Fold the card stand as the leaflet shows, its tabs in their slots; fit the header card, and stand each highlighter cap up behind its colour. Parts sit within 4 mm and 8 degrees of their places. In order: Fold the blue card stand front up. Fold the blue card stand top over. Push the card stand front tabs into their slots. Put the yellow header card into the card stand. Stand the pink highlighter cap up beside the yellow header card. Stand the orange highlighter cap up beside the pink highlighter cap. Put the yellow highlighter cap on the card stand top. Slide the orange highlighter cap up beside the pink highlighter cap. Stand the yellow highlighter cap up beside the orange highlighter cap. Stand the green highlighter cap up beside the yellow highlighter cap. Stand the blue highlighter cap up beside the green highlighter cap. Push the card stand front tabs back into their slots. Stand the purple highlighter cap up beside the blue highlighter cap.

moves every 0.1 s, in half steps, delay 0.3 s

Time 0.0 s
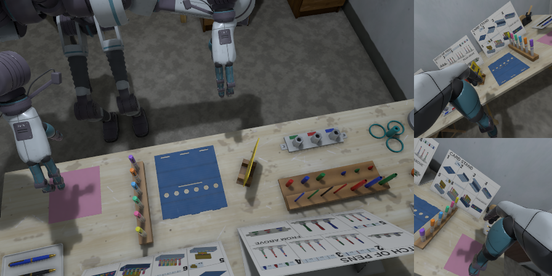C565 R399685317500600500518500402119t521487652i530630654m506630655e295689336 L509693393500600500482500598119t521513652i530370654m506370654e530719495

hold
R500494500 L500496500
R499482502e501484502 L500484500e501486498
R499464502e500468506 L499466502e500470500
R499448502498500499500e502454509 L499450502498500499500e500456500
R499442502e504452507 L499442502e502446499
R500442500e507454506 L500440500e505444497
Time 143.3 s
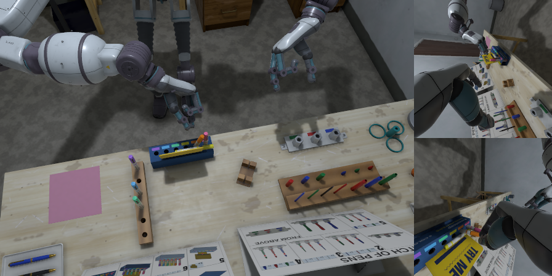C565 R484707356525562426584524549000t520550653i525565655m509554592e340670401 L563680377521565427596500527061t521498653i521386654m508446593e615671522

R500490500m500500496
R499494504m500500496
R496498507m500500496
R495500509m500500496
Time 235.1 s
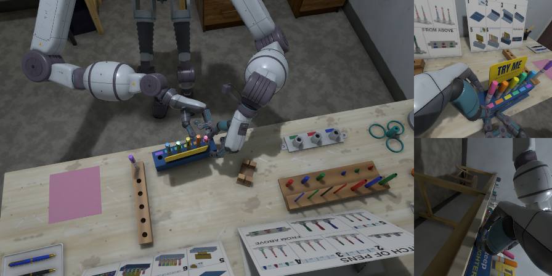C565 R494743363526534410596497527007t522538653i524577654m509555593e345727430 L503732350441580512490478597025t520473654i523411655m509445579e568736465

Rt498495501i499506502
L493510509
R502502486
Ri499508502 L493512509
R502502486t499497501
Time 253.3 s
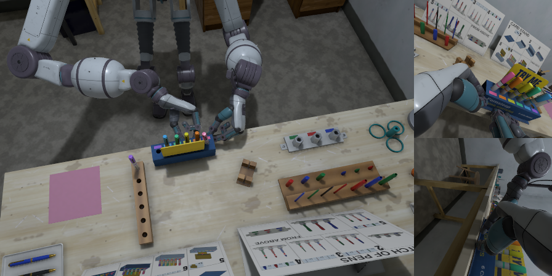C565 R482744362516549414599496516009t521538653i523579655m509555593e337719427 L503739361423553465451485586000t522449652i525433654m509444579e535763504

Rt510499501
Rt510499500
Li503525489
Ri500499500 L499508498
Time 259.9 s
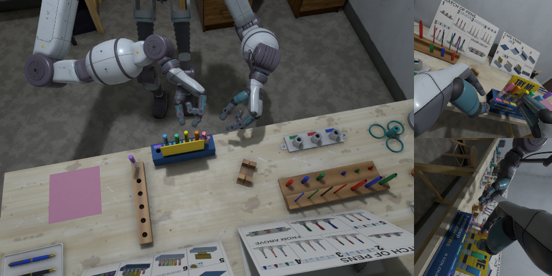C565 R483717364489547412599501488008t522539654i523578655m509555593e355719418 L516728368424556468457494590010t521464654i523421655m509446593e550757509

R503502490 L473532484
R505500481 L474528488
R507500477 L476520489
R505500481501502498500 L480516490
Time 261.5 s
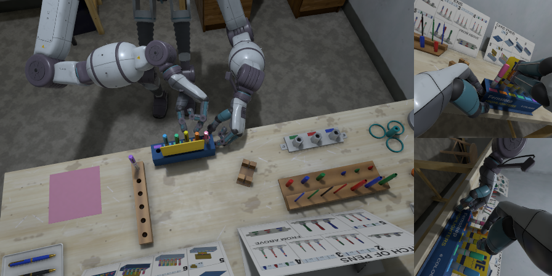C565 R485717358488547412599500487008t522539654i523578655m509555593e356718416 L503742360424557468461500592010t521464654i523420655m509446593e539761506

R490500522 L503500503
R474502520 L503500505
R461500506 L498500506
R459500492e458488509
R468498487e468486503 L494500498
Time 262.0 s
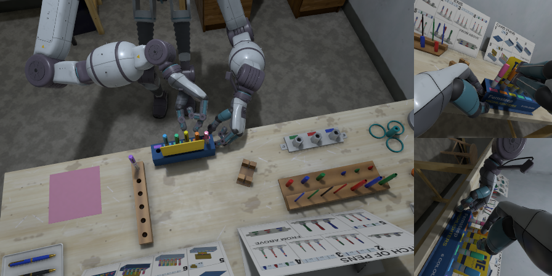C565 R484717360488547413599500487008t522539654i523578655m509555593e356719417 L504742361424557468461500592010t521464654i523420655m509446593e540761506

R484500483e481488501 L497500495
R498502485e496494499 L497500495
R502500484
R503500488
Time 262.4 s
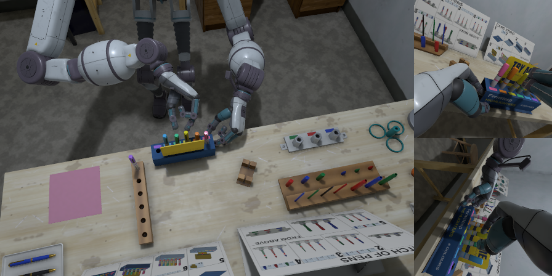C565 R477717360488547412599500487008t522539654i523578655m509555593e348717419 L503742361424557468461500592010t521464654i523420655m509446593e540761507

R502498492 L510496503
R501500498 L519492507
R495500509 L530486511
R490500520 L537480515
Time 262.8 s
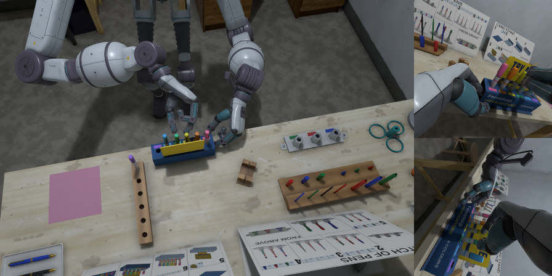C565 R477717357488547413599500487008t522539654i523578655m509555593e348716418 L503742361424557468461500592010t521464654i523420655m509446593e539761506

R477500516 L546466519
R465500505 L553454526
R460500493 L557448525
R468500487 L556450524
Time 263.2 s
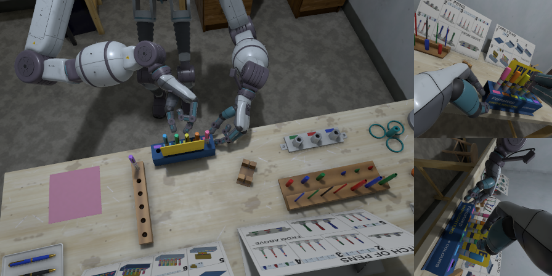C565 R476717359488547413599500487008t522539654i523578655m509555593e347716419 L508739362424557468461500592010t521464654i523420655m509446593e543760508

R482500484 L545460519
R494500486 L533470516
R499500487 L519486507
R501500488
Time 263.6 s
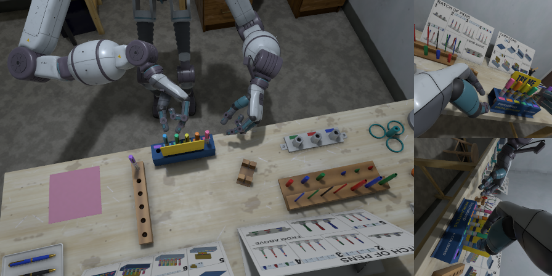C565 R469717358489547412599500487008t522539654i523578655m509555593e341715422 L519730367424557468461500592010t521464654i523420655m509446593e552756510

R500502492
R499500498 L498500499
R490494514
R480488527e477492506
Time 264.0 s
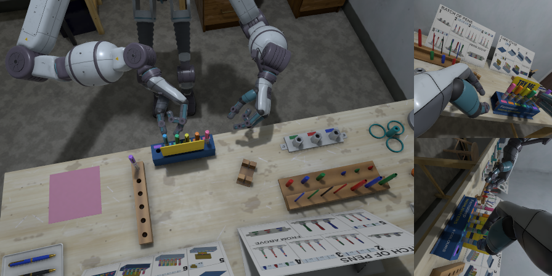C565 R469717356488547412599500487008t522539654i523578655m509555593e340714422 L523726369424557468461500592010t521464654i523420655m509446593e556754511

R476486535
R476486533
R486492521
hold
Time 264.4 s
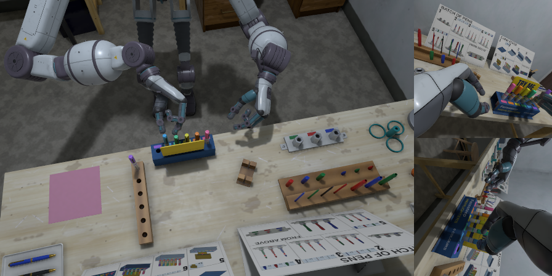C565 R467716358488547413599500487008t522539654i523578655m509555593e338714422 L523726369424557468462500592010t521464654i523420655m509446593e556754511

R500500500
hold
hold
hold
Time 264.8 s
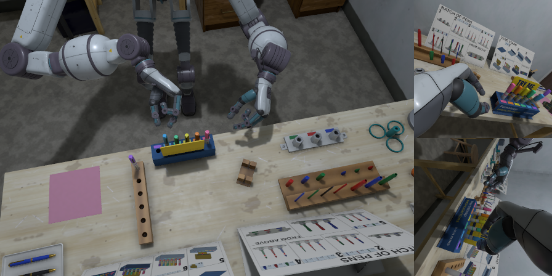C565 R463714362489547412599500487008t522539654i523578655m509555593e335713424 L523726369424557468461500592010t521464654i523420655m509446593e556754511

R488490490
R473478480
R448460464502496501500
R432454454504492501500
R431460451508480502500
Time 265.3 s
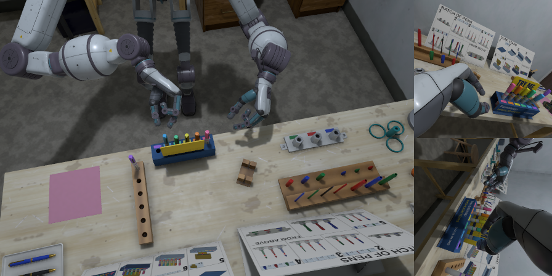C565 R463714362488547412599500487008t522539654i523578655m509555593e334713424 L523726369424557468461500592010t521464654i523420655m509446593e556754511

R440478456514470502500
R445486459518462503500
R449490460520460504500
R454490464518462501500e445390509
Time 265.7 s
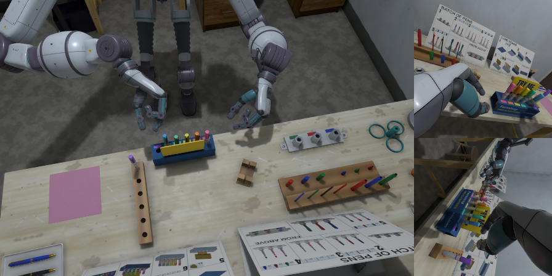C565 R452706354493549413600502493008t522539654i523578655m509555593e322701425 L523726369424557468462500592010t521464654i523420655m509446593e556754511

R463496469518464501500e464408502
R467498470518466503500e482444499
R469502470518466503500e499484496
R472500473518466503500e509506492
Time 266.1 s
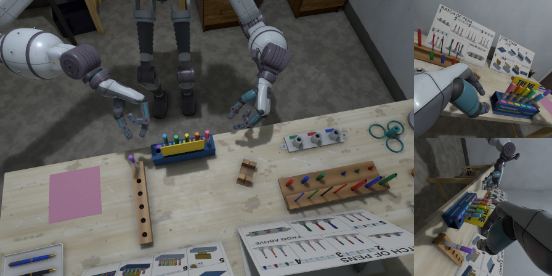C565 R442705347513559420598504519008t522539654i523578655m509555593e308680428 L523726369424557468461500592010t521464654i523420655m509446593e556754511

R476502476516466502500e516510486
R484502483512476501500
hold
hold
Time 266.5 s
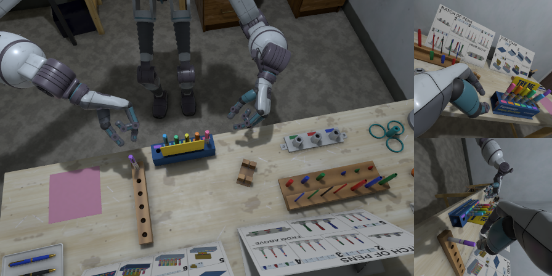C565 R436704342529567432591502541008t522539654i523578655m509555593e306674428 L523726369424557468461500592010t521464654i523420655m509446593e556754511

R502500501
hold
R501504496t500498500i500501500
R507518490500498500500t499494500i499505500
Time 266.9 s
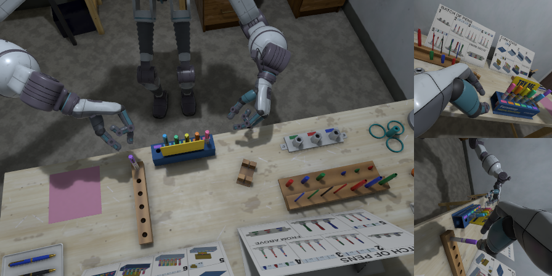C565 R435705340536571439586500550008t522539654i523578655m509555593e307675426 L523726369424557468461500592010t521464654i523420655m509446593e556754511

R511534482t500494500i499505500
R515544477
R513544475
R513540475
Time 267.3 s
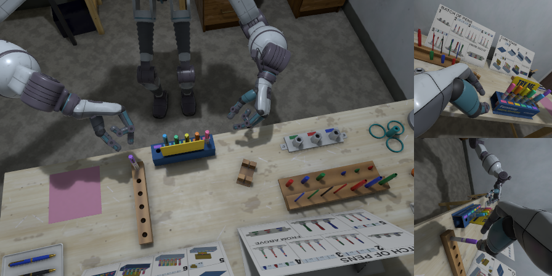C565 R435706339536571439586500551011t521536654i523580655m509555593e308676426 L523726369424557468461500592010t521464654i523420655m509446593e556754511

R510532480e516508488
Re506498493
R501504498
hold
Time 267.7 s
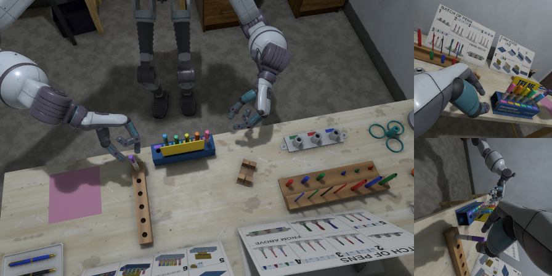C565 R438714334536571439586500551016t522533654i523583655m509555593e313681423 L523726369424557468461500592010t521464654i523420655m509446593e556754511

R500500500
Rt500503500i500498500
Rt500506500i501495500
Rt500507500i501494500
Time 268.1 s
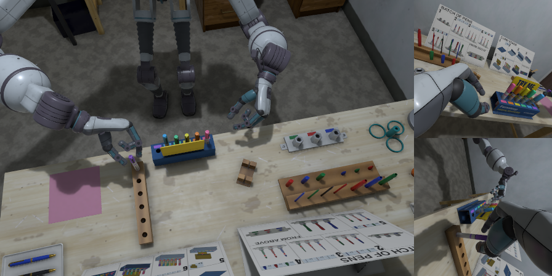C565 R438717333536571439586500551016t522533654i523583655m509555593e313681422 L523726369424557468461500592010t521464654i523420655m509446593e556754511

Rt500506500i501494500
Rt500505500i501494500
Rt500505500i501494500
Rt499505500i500494500
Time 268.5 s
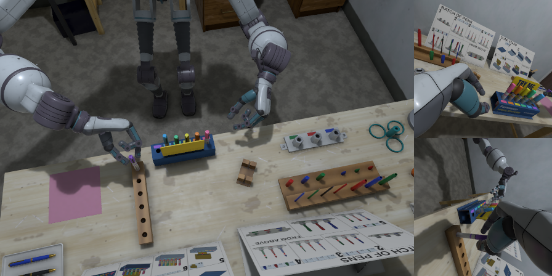C565 R439717333536571439586500551008t522539654i524578655m509555593e313681422 L523726369424557468461500592010t521464654i523420655m509446593e556754511

Rt500503499i500497499
Rt501513495i502488495m500500497
Rt503522491i504478491m500499496
Rt503527489i505474489m500499496
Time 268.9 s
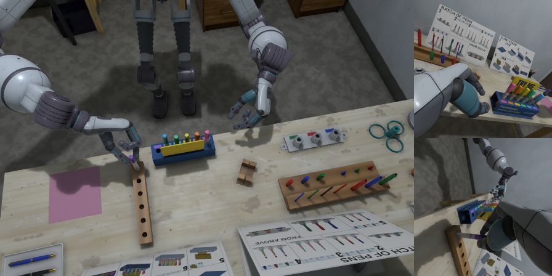C565 R439717333536571439586500551002t521542654i524573656m509555593e313681422 L523726369424557468461500592010t521464654i523420655m509446593e556754511

Rt503525490m500500496
Rm500500496
Rm500500496
Rt505524491m500500496 L500500500
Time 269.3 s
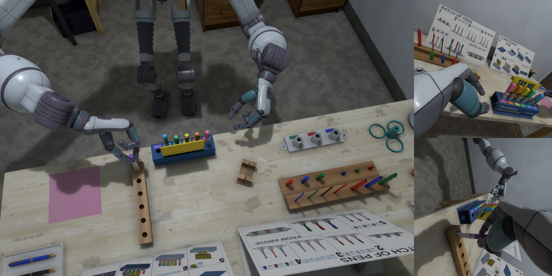C565 R439716333536571439586500551000t522545652i530572655m509554589e313681422 L523726369424557468461500592010t521464654i523420655m509446593e556754511

hold
Rt507525491m500500496
Rt508526490i495478490m500500496
R500496500t503517493i496486493m500501497
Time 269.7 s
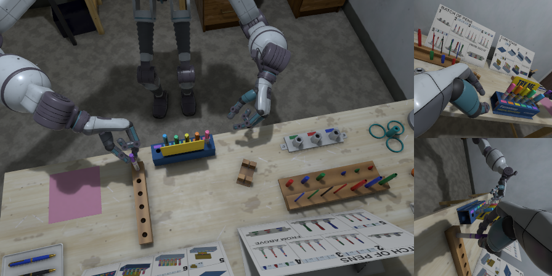C565 R439717333536571440586499551000t520545652i534569654m509554584e313681422 L523726369424557468461500592010t521464654i523420655m509446593e556754511

R502480501t501493503i493509503m500500512
R500502500t503497503i496505503
hold
Rt502502501i499502501
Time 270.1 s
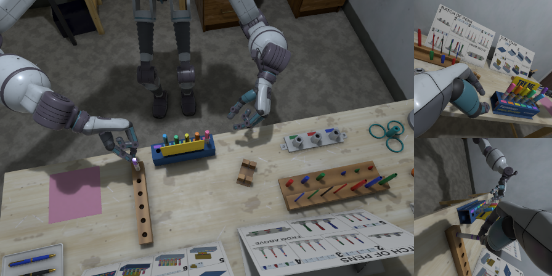C565 R438716333536571439586500551000t517553650i527563652m509555580e313681422 L523726369424557468461500592010t521464654i523420655m509446593e556754511

Rt501507498i501492497m500500499
Rt502517494i503482493m500500496
R499498502
R499496504t501504497i501495497m500500499
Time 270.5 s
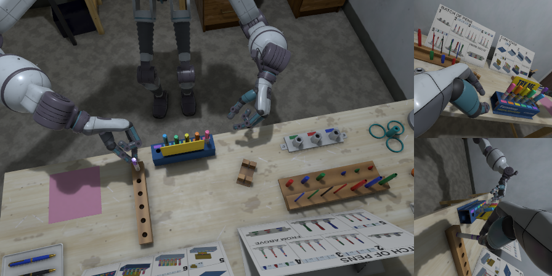C565 R438717333536571439586500551000t521550653i524569655m509554592e314681422 L523726369424557468461500592010t521464654i523420655m509446593e556754511

R497496503t501488500i499510500m500500503
Rt501484501i498517501m500500504
Rt500482502
Ri499509501
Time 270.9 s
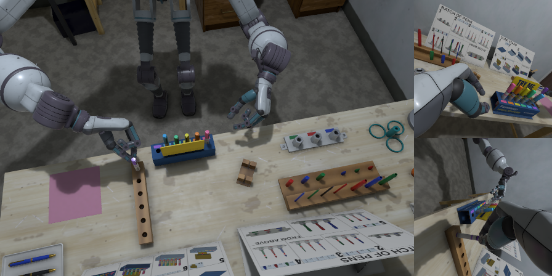C565 R438716333536571439586500551000t521551652i525567654m509554589e313681423 L523726369424557468461500592010t521464654i523420655m509446593e556754511

hold
hold
hold
hold
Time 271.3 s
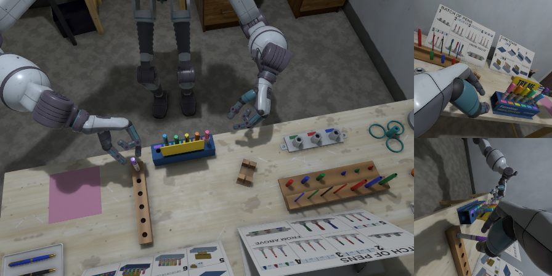C565 R438716333536571439586500551016t521533654i523583655m509554593e313681423 L523726369424557468461500592010t521464654i523420655m509446593e556754511

R505500495505500504500
R510500488509500507500
R513500483510500509500
R511502484510502509500
R507502491507502506500
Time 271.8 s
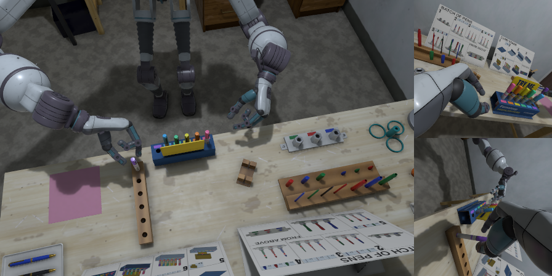C565 R439716333535572441586500551017t521532654i523583655m509554593e314681422 L523726369424557468461500592010t521464654i523420655m509446593e556754511

hold
hold
hold
hold
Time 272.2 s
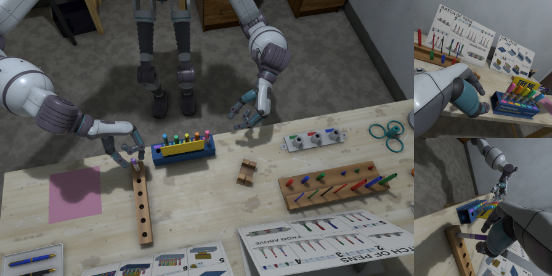C565 R440717331531577445586501551017t521532654i523583655m509554593e318678417 L523726369424557468461500592010t521464654i523420655m509446593e556754511

Rt500506500i500495500
Rt500507500i500494500
Rt500507500i501494500
Rt500506500i501494500
Rt500505500i501494500
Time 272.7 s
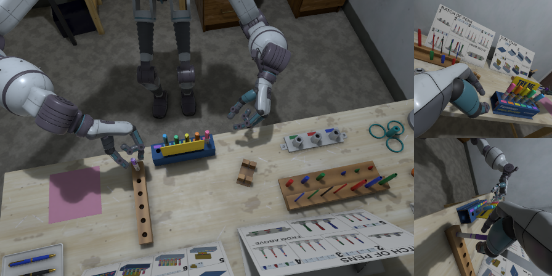C565 R440717331531577444586502551015t521533654i523583655m509554593e318678417 L523726369424557468461500592010t521464654i523420655m509446593e556754511

Rt500505500i501494500
Rt500502499i500498499
Rt501511496i502489496m500500498
Rt502521492i503480492m500499496
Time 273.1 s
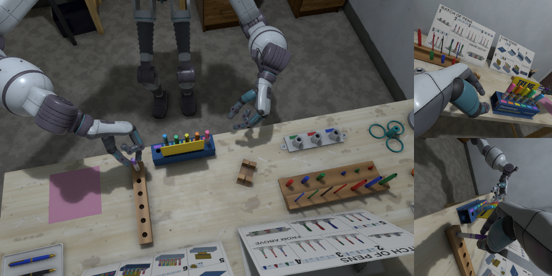C565 R440717331531577444586502550003t522541654i524575655m509554593e318678417 L523726369424557468461500592010t521464654i523420655m509446593e556754511

Rt503527489i505474489
Rt502526490m500500496
Rt502523491m500500496
R501502496i493483492m500500496
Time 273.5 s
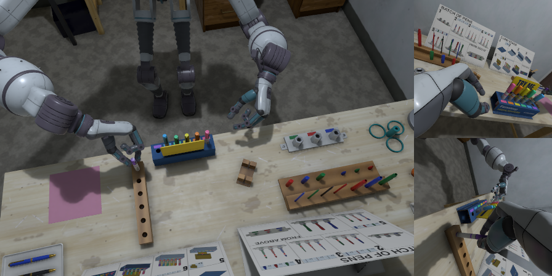C565 R440717331531577444586502550000t522543653i524573655m509554591e318678417 L523726369424557468461500592010t521464654i523420655m509446593e556754511

Rt502512495i492492496m500500496
Rt503509497i494493497m500500496
Rt505493503i496510503m500501508
R508498494t506498502i499506502m500500508
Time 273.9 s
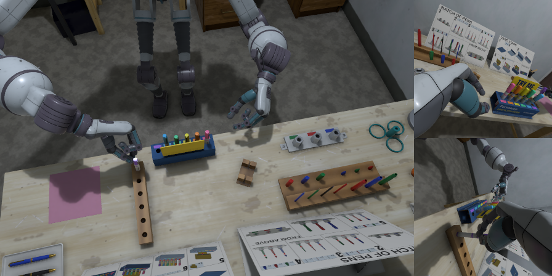C565 R439717331531577445586501550000t520553649i533561651m509554586e318678418 L523726369424557468462500592010t521464654i523420655m509446593e556754511

Rt506495503i498512504m500501508
Rt505501502
Rt504503501
Rt503505500
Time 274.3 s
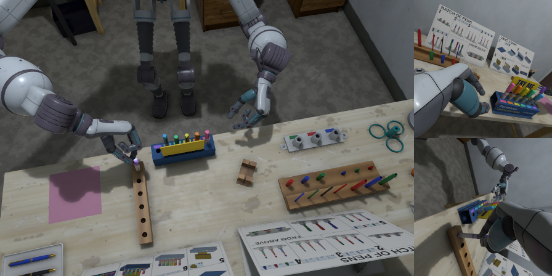C565 R439717331531577445586502550000t517548651i526561651m509554590e318678418 L523726370424557468462500592010t521464654i523420655m509446593e556754511

Rt503507498i499506502
R507500498t503505498i499506502m500500499
R503500505t502497499i498512503m499500500
R499498510t502488500i497519503
R499498510t502485501i497521504m500500501
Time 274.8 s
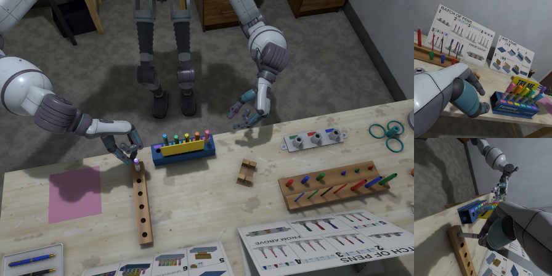C565 R439717331531577445586502550000t519547654i526562651m509555593e318678418 L523726369424557468462500592010t521464654i523420655m509446593e556754511

R500500506i497521503e496494501
Rt500495500i498508501
Ri499502500
R499500502i500499500
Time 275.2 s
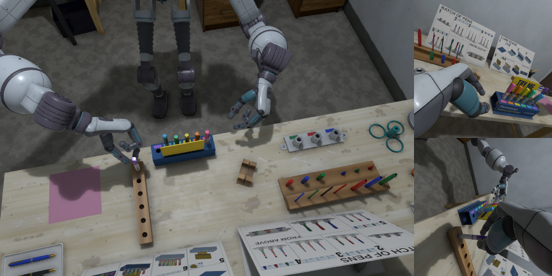C565 R439716333531577444586502550008t521538653i524577654m508555593e316678419 L523726369424557468461500592010t521464654i523420655m509446593e556754511

hold
Ri500499500
hold
hold
